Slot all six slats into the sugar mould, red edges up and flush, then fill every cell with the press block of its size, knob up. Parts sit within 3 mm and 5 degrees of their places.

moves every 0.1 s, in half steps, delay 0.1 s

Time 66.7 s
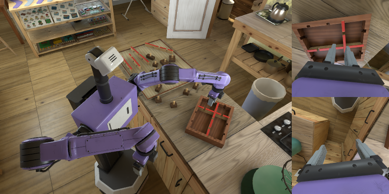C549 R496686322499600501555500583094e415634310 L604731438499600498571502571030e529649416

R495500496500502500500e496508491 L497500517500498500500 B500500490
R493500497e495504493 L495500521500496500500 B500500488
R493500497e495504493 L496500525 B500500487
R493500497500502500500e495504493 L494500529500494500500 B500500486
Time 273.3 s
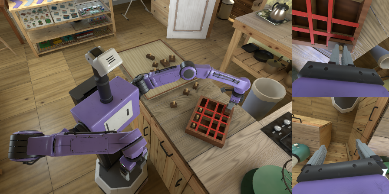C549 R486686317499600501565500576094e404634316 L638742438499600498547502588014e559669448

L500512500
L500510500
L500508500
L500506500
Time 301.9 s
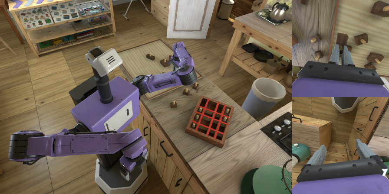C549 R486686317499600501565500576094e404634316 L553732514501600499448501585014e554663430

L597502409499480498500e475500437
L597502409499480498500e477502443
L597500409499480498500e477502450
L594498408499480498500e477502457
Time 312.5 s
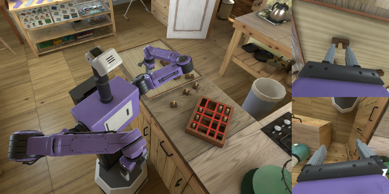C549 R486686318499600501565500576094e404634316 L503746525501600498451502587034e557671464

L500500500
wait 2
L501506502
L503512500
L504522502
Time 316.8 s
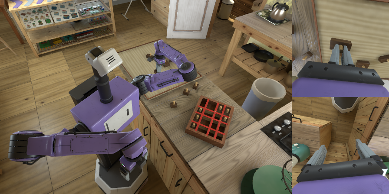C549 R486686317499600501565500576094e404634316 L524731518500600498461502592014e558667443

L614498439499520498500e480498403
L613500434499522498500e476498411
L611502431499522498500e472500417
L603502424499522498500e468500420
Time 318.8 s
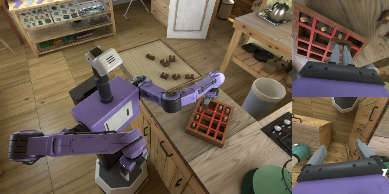C549 R486686317499600501565500576094e404634316 L596732440499600498523502597014e531671391

L577500391499522498500e516508508
L575500392497522500500e525510514
L575504395497520500500e530514518
L570516398499520498500e536522519
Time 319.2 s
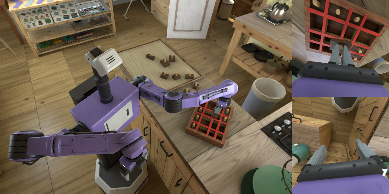C549 R486686317499600501565500576094e404634316 L611732420498600498537502593014e533672392

L564530408499518498500e537530520
L545544436499514498500
L526548467
L509536491
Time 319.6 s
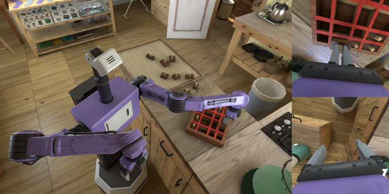C549 R486686317499600501565500576094e404634316 L620737405498600499546502589014e539676395

L502518499
hold
hold
hold
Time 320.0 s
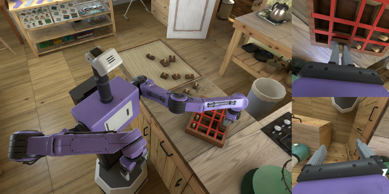C549 R486686318499600501565500576094e404634316 L621741405499600498546503589014e540679395

hold
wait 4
L500502500
L500504500
L500508500
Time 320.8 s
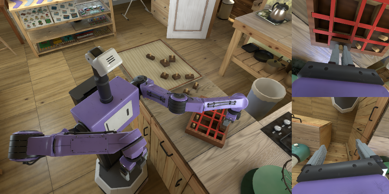C549 R486686317499600501565500576094e404634316 L621741405499600498546503589014e540679395

L500510500
L500510500
L498510501
L498510501
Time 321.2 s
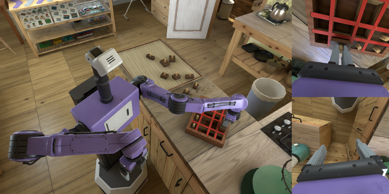C549 R486686317499600501565500576094e404634316 L621742405499600498546503589014e540679395

L498512501
L500510500
L500508500
hold
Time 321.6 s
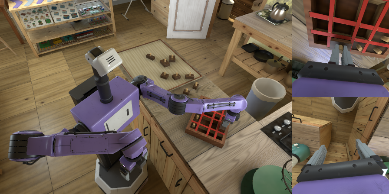C549 R486686317499600501565500576094e404634316 L621744405499600498546503589014e540680395

hold
hold
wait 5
L500504500
L500510500
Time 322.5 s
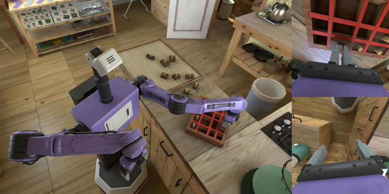C549 R486686317499600501565500576094e404634316 L621745405499600498546503589014e540680395

L500516500
L500520500
L500520500
L500522497e499518496
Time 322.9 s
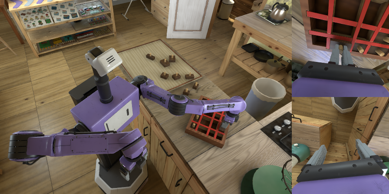C549 R486686317499600501565500576094e404634316 L621747405499600498546503589014e540681394

L500522497
L500522497
L500518497
L502514499
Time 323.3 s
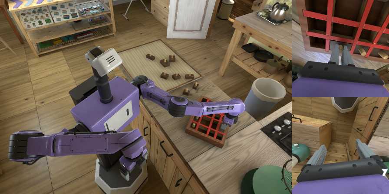C549 R486686317499600501565500576094e404634316 L621751405499600498546503589014e540684394

hold
L502504499
hold
hold
L502502499500498500520
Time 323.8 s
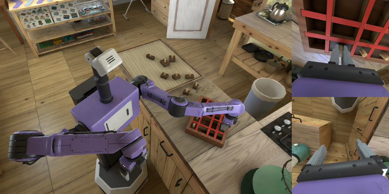C549 R486686318499600501565500576094e404634316 L621753405499600498546503589014e541685394

hold
L500502500
hold
hold
hold
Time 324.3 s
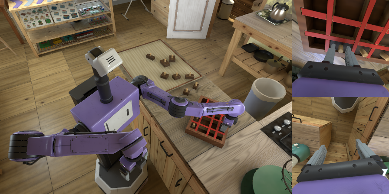C549 R486686317499600501565500576094e404634316 L621753404499600498546503589034e541685394

hold
L500478500
L498454504
L491428519
L479422540e483458497
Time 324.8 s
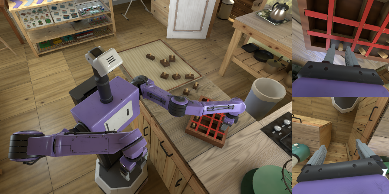C549 R486686317499600501565500576094e404634316 L621749405499600498546503589034e540683394

L463440568e476466490
L451468589e475478486
L445490605e480484490
L444496611e488488494
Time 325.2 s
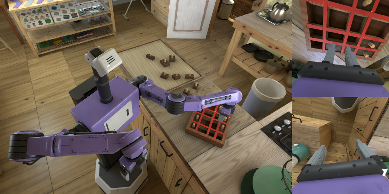C549 R486686317499600501565500576094e404634316 L616739414499600498546503589034e537677393

L444498614e494490499
L444498614e502496503
L442500615500498500500e509496509
L444500614e515496514
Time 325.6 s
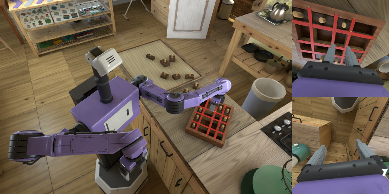C549 R486686317499600501565500576094e404634316 L605739436499600497546503589034e535675392

L444500614e518494519
L445500613e523496523
L444500614e528496529
L444500614e533500533
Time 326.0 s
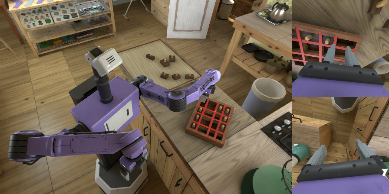C549 R486686317499600501565500576094e404634316 L596739455499600497545503589034e538674395

L441500613501498502500e537502538
L441502613e540506543
L441502611e540502550
L442504608e541504554
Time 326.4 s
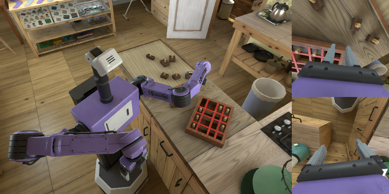C549 R486686317499600501565500576094e404634316 L586739475499600497544503590034e544674402

L449522598e541514554
L458544582e539526548
L473560551e529532531
L486558522e516530513
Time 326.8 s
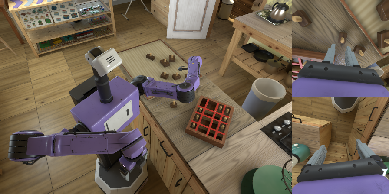C549 R486686318499600501565500576094e404634316 L577743491499600497544503590034e552676411

L495540503
hold
L499504498
hold
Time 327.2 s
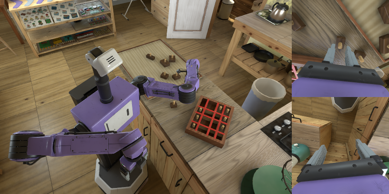C549 R486686317499600501565500576094e404634316 L576750493499600497544503590034e554680413

hold
hold
hold
hold
hold
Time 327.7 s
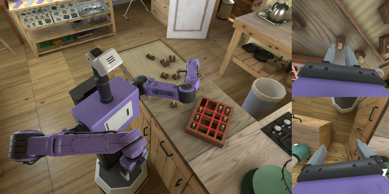C549 R486686317499600501565500576094e404634316 L576750493499600497544503590034e554680413

hold
L500506500
L500512497
L500520497
L500524497
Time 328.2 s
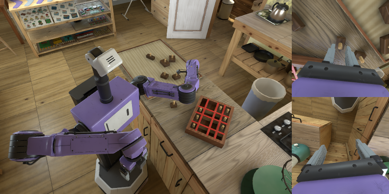C549 R486686317499600501565500576094e404634316 L576751493499600497544503590034e554680413

L502528499
L502528499
L502524499
L500518500
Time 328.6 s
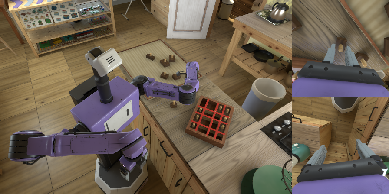C549 R486686317499600501565500576094e404634316 L577756492499600497544503590034e554682413

L500510500
L500504500
hold
hold
L500500500500498500494
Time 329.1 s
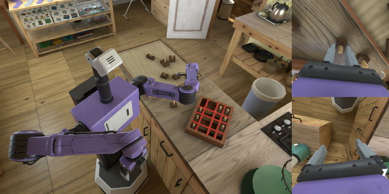C549 R486686317499600501565500576094e404634316 L577758492499600497544503590034e555683413

hold
hold
L500500500500500500494
hold
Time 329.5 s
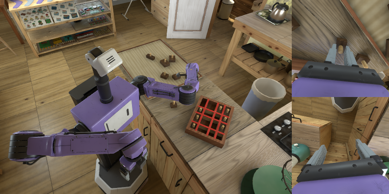C549 R486686317499600501565500576094e404634316 L577758492499600497543503590021e555683413

L500500500500500500494
Le500506497
L500500500500500500495
hold
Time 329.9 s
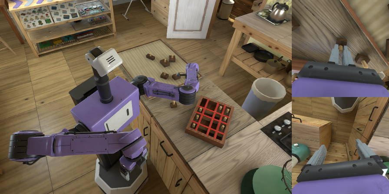C549 R486686317499600501565500576094e404634316 L577758492499600497543503590014e555683413

L500500500500502500495
hold
hold
hold
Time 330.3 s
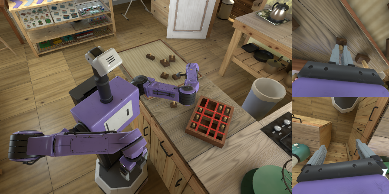C549 R486686317499600501565500576094e404634316 L577758492499600497544503590013e555683413

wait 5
Le499484506
Le495450513
Le490418527
Le485400540
Le479398549
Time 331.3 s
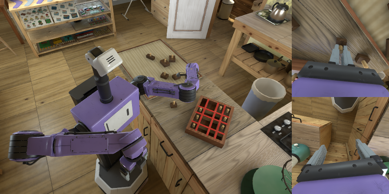C549 R486686317499600501565500576094e404634316 L577758492499600497544503590013e554677415

Le475402557
L500500500500500500500e471408563
Le467414570
Le463420576
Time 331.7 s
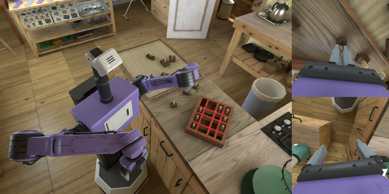C549 R486686317499600501565500576094e404634316 L577758492499600498544503590013e550660425

Le461428579
L500490500e462440567
L502468499e464454536
L502438499e464462501
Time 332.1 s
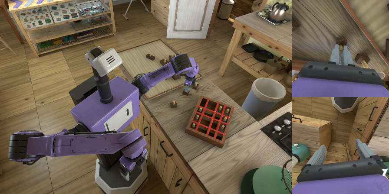C549 R486686318499600501565500576094e404634316 L577758492499600497544503590013e544647438

L502408499e457464477
L504390492500496500500e453466465
L508390477500490500500e451470456
L515408455500480500500e457480447
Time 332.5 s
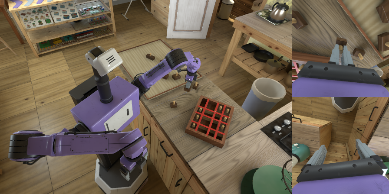C549 R486686317499600501565500576094e404634316 L577744492499600498544503590013e537641436

L522444428500470500500e470494438
L530474407498462501500
L533494395498456501500
L535500394498454501500
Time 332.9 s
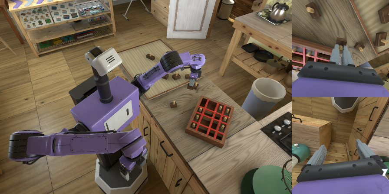C549 R486686318499600501565500576094e404634316 L580732484500600498532502595013e531638426

L532502396500454500500
L532502396500454500500
L533502398498456501500
L535500397497454500500
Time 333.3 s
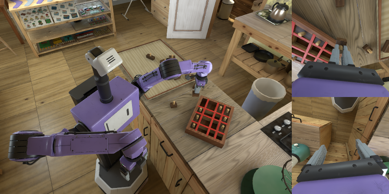C549 R486686317499600501565500576094e404634316 L586732463500600498502502600013e528641416

L538500399497454500500
L538498399499454498500
L539498396500456500500e494528460
L538498394500456500500e494530460
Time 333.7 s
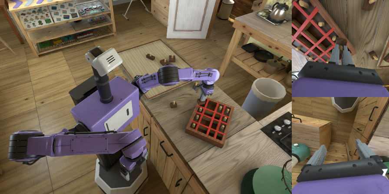C549 R486686317499600501565500576094e404634316 L592732444501600498475502597013e526644409

L537496393500454500500e496522471
L537496393499454498500e500512486
L535498394497454500500e504506495
L535502394497454500500e509508499
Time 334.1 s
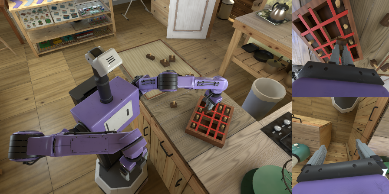C549 R486686317499600501565500576094e404634316 L599732425501600499450502586013e525648403

L536502396497454500500e514516495
L536502396499454498500
L536502398499454498500
L534506400500456500500
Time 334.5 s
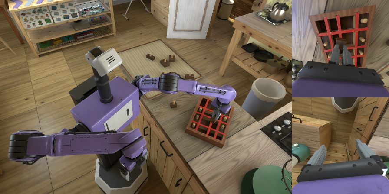C549 R486686318499600501565500576094e404634316 L605732407502600498428502570013e527651402

L535518401500458500500
L531532416500464500500
L521546446499476498500
L510546476
